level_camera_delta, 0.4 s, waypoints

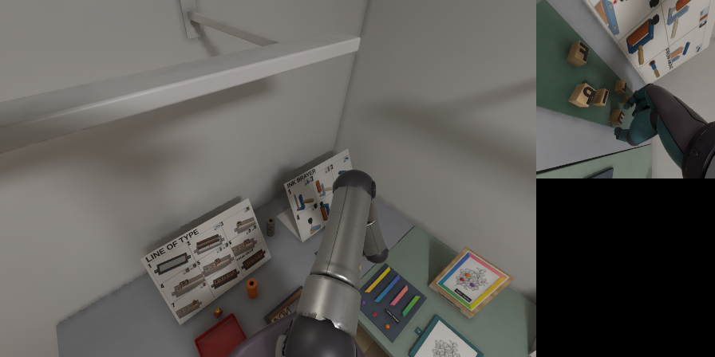R 417 931 549, 45 89 13, -28 0 96, 26, tips 15 18 124, 15 75 125, 6 44 74, -10 40 66, -21 39 59. Base. Camera 969, 0 69 73, 100 0 0

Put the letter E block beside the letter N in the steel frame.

R500506500500500500496t500505500i500496500m500500499r500500500l500500500 B500500500
